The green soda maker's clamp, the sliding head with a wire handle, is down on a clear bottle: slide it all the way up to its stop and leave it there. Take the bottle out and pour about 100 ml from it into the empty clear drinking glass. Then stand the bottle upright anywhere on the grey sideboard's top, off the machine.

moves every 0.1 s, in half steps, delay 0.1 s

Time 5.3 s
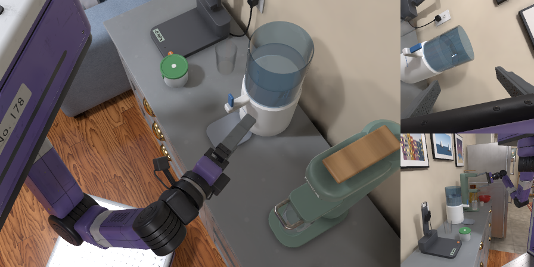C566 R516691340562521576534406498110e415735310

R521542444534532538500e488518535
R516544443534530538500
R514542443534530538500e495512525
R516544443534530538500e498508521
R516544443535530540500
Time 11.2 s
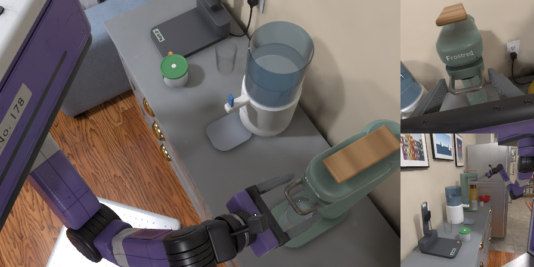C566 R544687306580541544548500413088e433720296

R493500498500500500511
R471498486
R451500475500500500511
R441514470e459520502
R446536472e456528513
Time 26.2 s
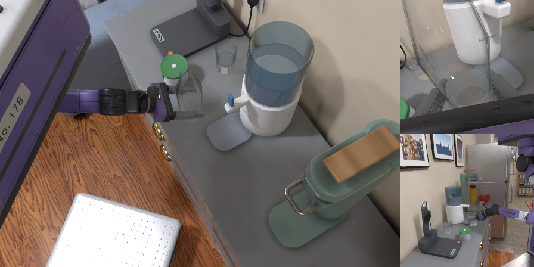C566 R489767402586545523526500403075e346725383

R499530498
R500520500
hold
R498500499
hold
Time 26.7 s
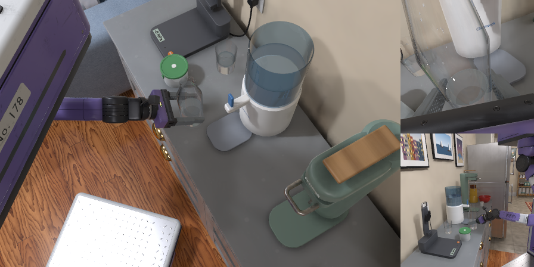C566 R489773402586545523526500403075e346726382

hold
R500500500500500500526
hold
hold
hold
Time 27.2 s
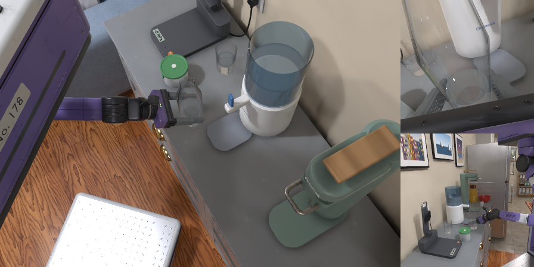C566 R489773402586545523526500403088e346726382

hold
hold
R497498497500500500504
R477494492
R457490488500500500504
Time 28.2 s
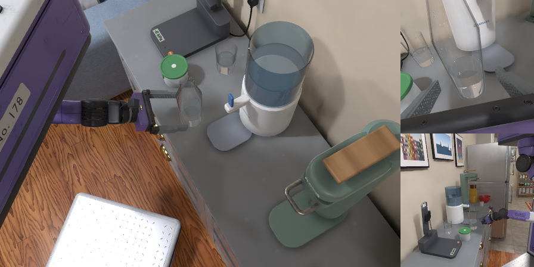C566 R472768397586545523526500403109e329715374

R461476489e463468482
R481486493e481482493
Re496494499
hold
hold
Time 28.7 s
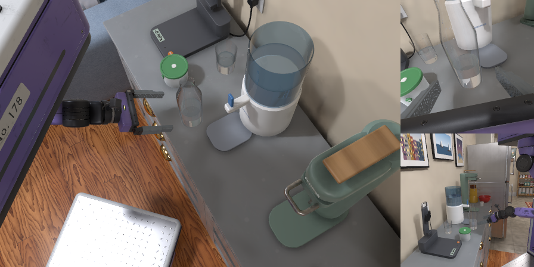C566 R465765395586545523526500403109e324711372

hold
R493492527498494507500
R485486555494490514497
R481484575491486519507
R478482586492484521505
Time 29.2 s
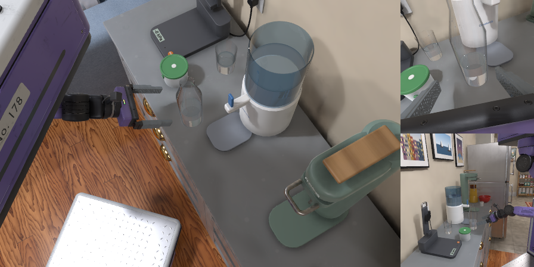C566 R462763403582552525530499405109e324706383

R477480590492482523500
R481480589493482525505
R499482586492484523500
R522486581494486521500e560480589
R554490561496490514500e579508575
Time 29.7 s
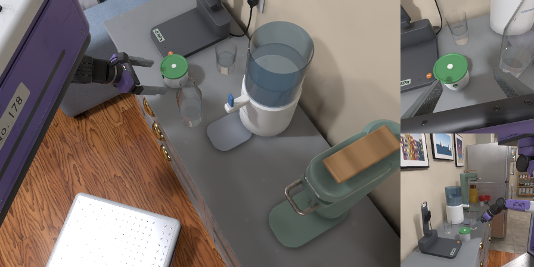C566 R459759427565570531545499410101e333695407

R577496540498494507500
R590500527499496504500
R592500522499496504497
R592500521
R590502521501498502506
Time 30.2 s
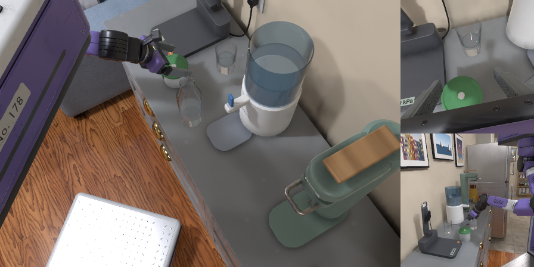C566 R478758437558575532549499413101e353700420

R589502519
R585500518
R567500515500500500500e568508511
R547500511
R525498505
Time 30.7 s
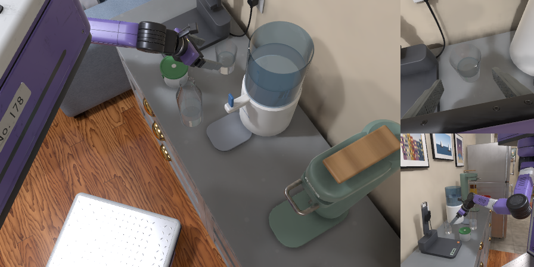C566 R501759443557576532550500413097e379703428

hold
hold
hold
R512518507
R527538515
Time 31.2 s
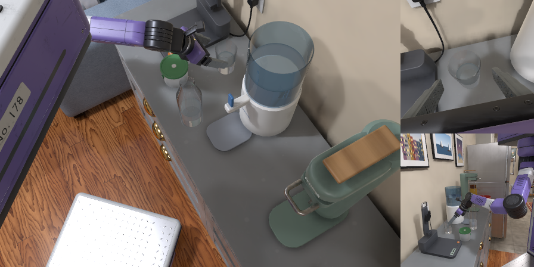C566 R504760444557575532549500413097e381704428

R537546518
R535546519500498500503
R530538516
R522530512
R519524509
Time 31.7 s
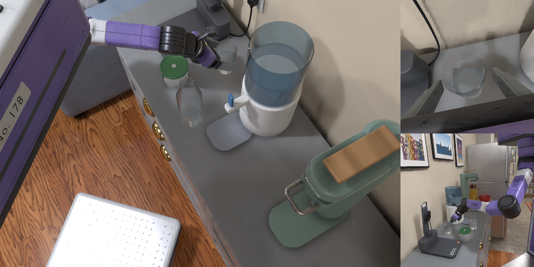C566 R512771449557576533550500414097e389706428

R515520508502500499495
R510510505
hold
hold
hold
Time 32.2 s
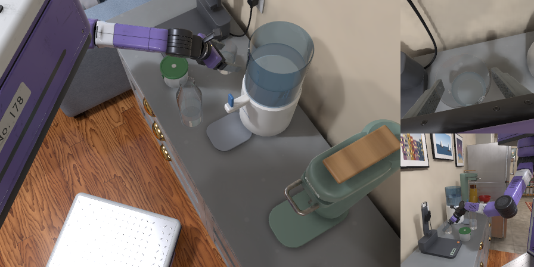C566 R515776451557575533550500413095e393707427

hold
hold
R499498498500500500460
R499498498500500500460
R500498500500500500460
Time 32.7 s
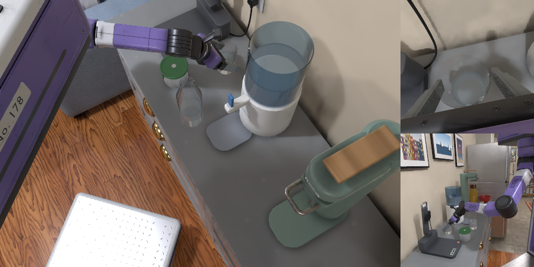C566 R515776451557575533550500413095e393708427

R500496500500500500460
R500496500500500500460
R499496498500500500490
R499484498500500500490e496500501
R499460498500500500490e494490508
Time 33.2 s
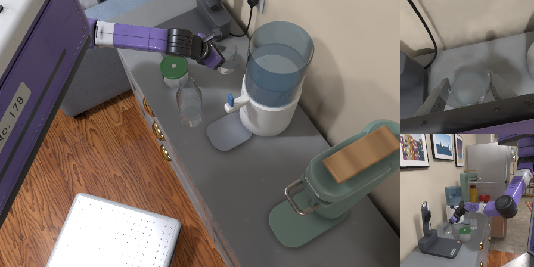C566 R515776451557576533550500413069e393708427

R490440495498502501500e487474519
R476432484497502503500e475466522
R459434475493504504500e465466521
R443440463490504507500
R431442458486506508500
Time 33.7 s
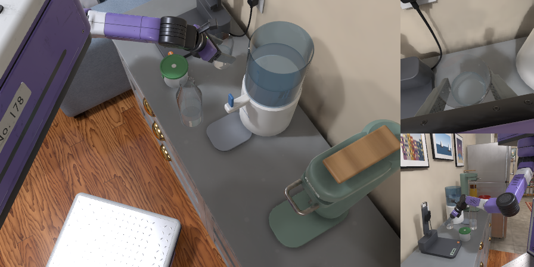C566 R510762448556577530549498413069e387701431

R428442455486506508500
R428442455486506510500
R430444454486506510500
R430442456486506510500e450458507
R428442455486506508500e448482493
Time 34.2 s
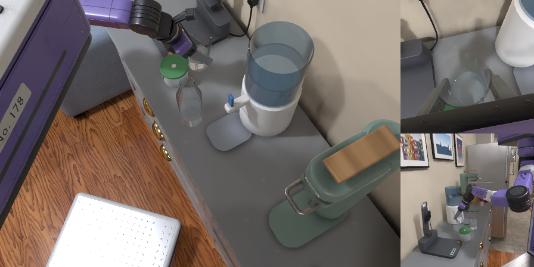C566 R490746434550585516544490411069e370688435

R427442453486506508500e452494485
R430442454486506510500e453484491
R435444449484506511500e466488491
R442450440484508511500e478506488
R457460432484508511500
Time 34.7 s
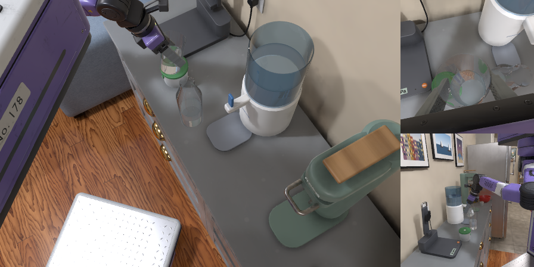C566 R471731421543590502541482410069e359686431

R474472428484506511500
R491484428484506509500
R504492424486508508500
R511496424488508508500
R513498425488506508500
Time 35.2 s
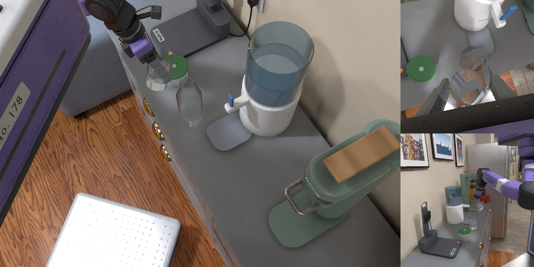C566 R467727402535593487536474411069e366685435

R513498425486506508500
R514498427486506510500
R513500440484506511500
R510504464483504511500
R506504484481502514500e525514499
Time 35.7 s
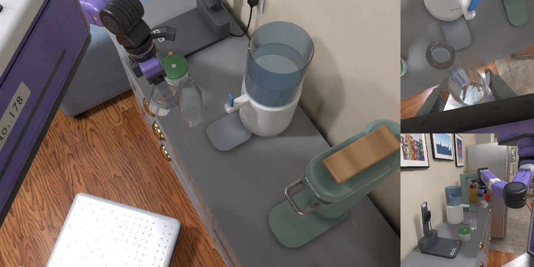C566 R471728384526593473535465413069e380687438

R503504495483500513500
R504504501485500513500
R502504501487500512500
R502502501490500509500
R500498500
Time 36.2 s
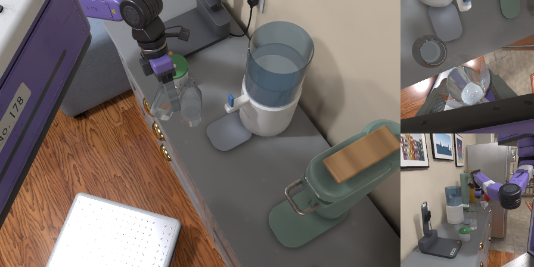C566 R472730384515590459539457419069e384689437

hold
hold
hold
hold
hold
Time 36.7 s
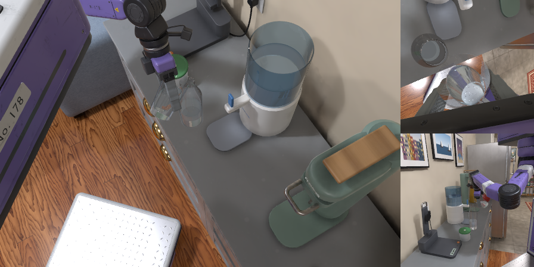C566 R472730384514590458539456419069e384689437

hold
R499496498498500501500
hold
hold
R500496500
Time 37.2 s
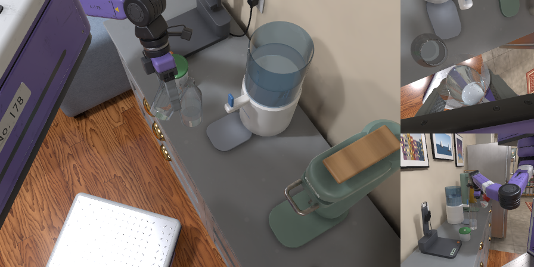C566 R472730384514590458539456419069e384689437

hold
hold
hold
hold
hold
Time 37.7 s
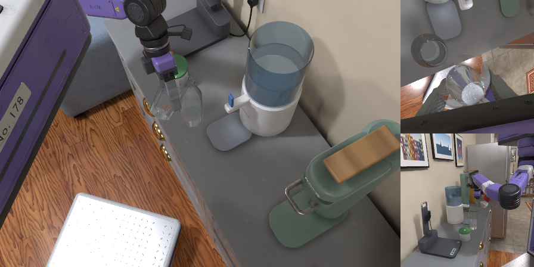C566 R472730384514590458539456419069e384689437

hold
hold
R500500500497500503500
R502504499493500506500
R502504501488500510500
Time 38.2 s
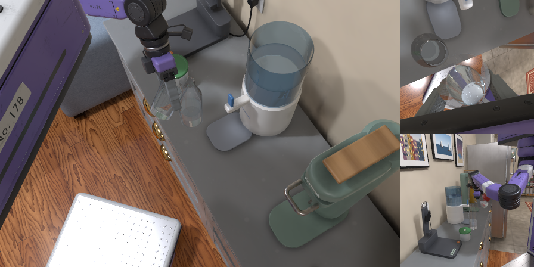C566 R472730384513589457540455420069e384689437

R502502501487500512500
R501498502487500512500
R500492500488500510500
R499490498492500507500
R499492498495500506500
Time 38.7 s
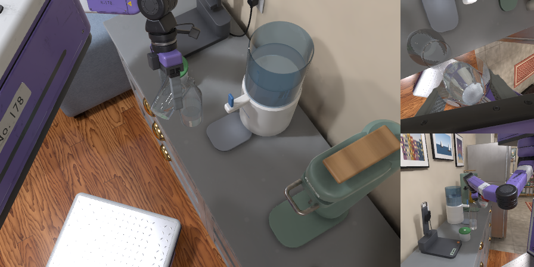C566 R473731384504584446544450426069e388690437

R499494498495500506500
R499492498495500504500
R500492500497500503500
R500494500497500503500
R499494498497500503500
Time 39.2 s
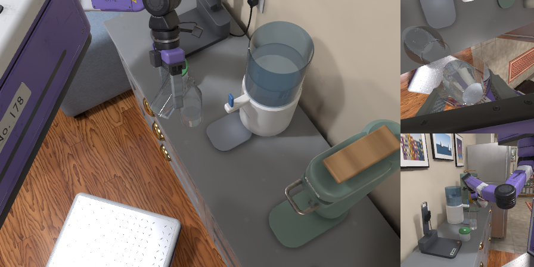C566 R473730384501582443546449427069e390690437

R499494498497500503500
R499494498497500503500
hold
R499494498499500502500
R499494498497500503500
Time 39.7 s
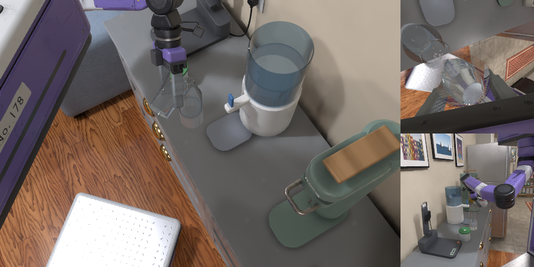C566 R473729384499581441547448429069e391690438

hold
R500496500
R500494500498500501500
hold
R500496500499500502500
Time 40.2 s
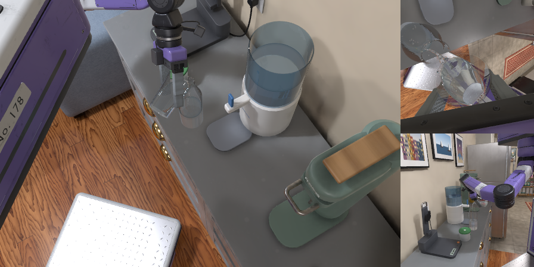C566 R473729384498579439548447430069e391690437

hold
R498496499499500502500
R498494499
R499494498498500501500
R499494498498500501500
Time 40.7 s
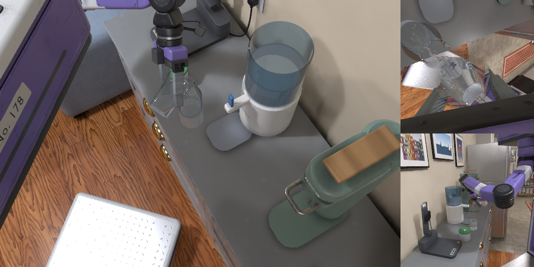C566 R472729384497579439549448430069e391689438

R499496498499500502500
R500496500499500502500
hold
hold
R499498498501500498500
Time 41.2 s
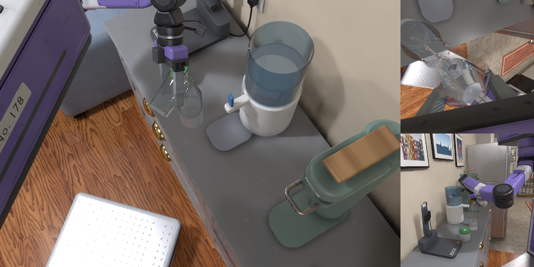C566 R472728384496578438549447431069e392689438

R499500498505500494500
R500504500508500493500
R500506500512500490500
R502506501516500485500
R502506499518500484500
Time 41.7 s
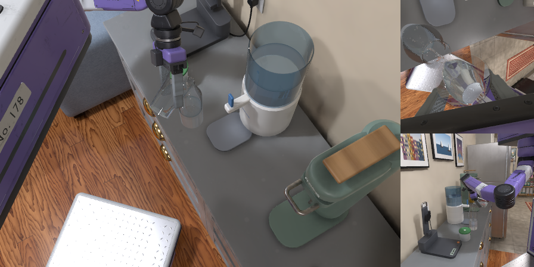C566 R473730384502583444546449427069e389690437

R498500499520498484500
R497492497518498484500
R497490497512500490500
hold
hold
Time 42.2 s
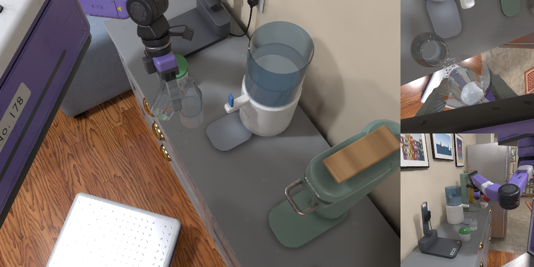C566 R472730384513589457540456420069e385689437

R499496498
hold
hold
hold
hold
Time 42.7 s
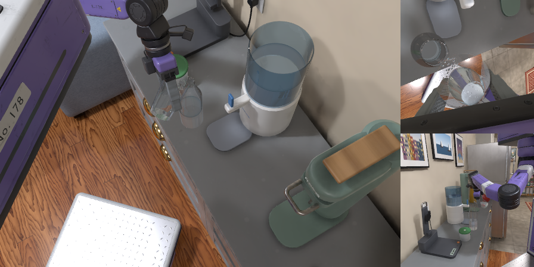C566 R472730384513589457540456420069e385689437

hold
hold
hold
R499492496508500491500
R497486497518500484500
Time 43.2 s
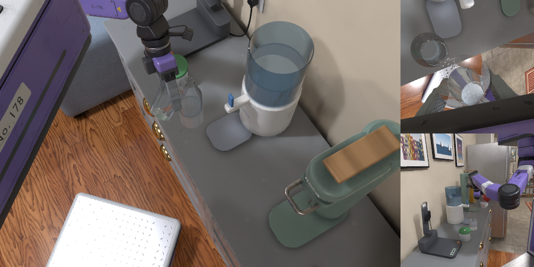C566 R472730384513590458540456420069e384689437

R492482502523500480500
R491482513525498480500
R487484541524496482500
R484488572519494486500
R483492589516494489500
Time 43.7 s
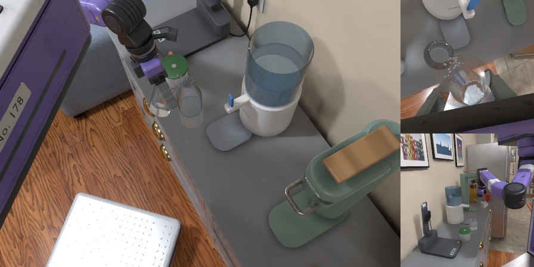C566 R470727390530593479535469412069e372686436

R483494591516492489500
R490498591517492489500
R502506589518492490500
R521520585518492490500
R542534577517492489500
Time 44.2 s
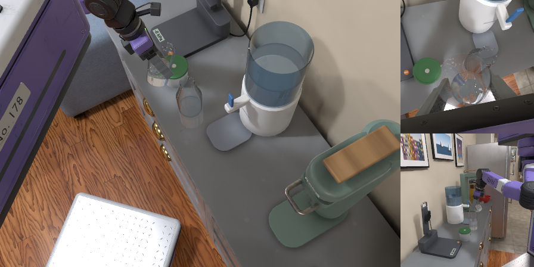C566 R468728415540592495539479410069e359685432

R561544565517492489500
R572550552516492489500
R576552544514492490500e548546494
R577552542514494490500e552548491
R577552542514494492500
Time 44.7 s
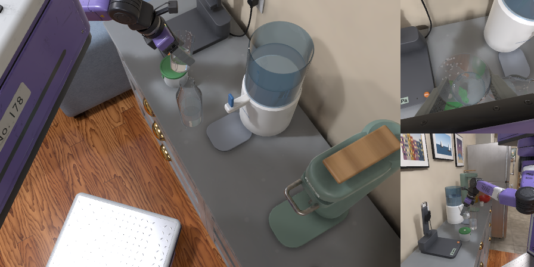C566 R485742432548587511543488411069e369696431

R575552542516494491500
R575550542516494489500
R577550540514494490500
R577550540514494490500
R572550537514494490500e554540478
